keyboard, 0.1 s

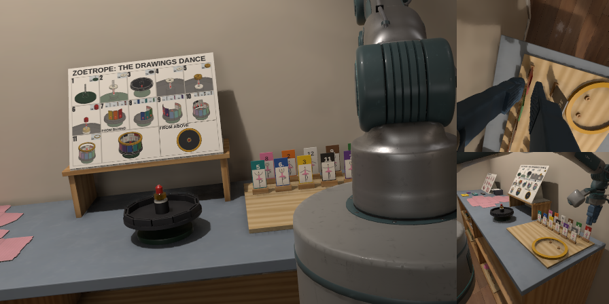R 390 337 1456, 0 100 0, 0 0 -100, 15. Base. Camera 1213, -3 23 97, 99 11 0

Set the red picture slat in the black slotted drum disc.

> f6 w1
